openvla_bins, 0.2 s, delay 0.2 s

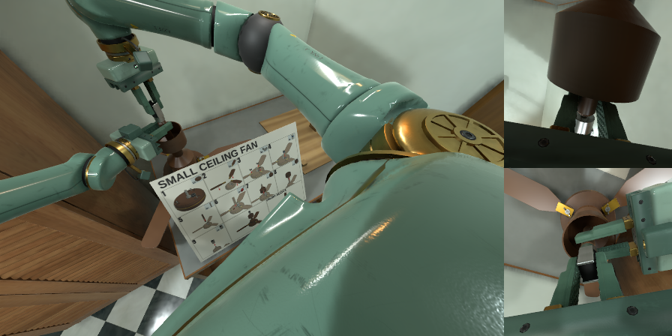R -262 -163 448, 0 58 81, -47 72 -52, 21. L -262 -128 501, 40 -66 64, -92 -33 23, 22. Base. Head -46 54. Camera 1394, 0 -58 -81

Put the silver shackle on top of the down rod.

128 129 127 128 177 196 81 128 128 128 128 128 128 0 128 128 128 128 128
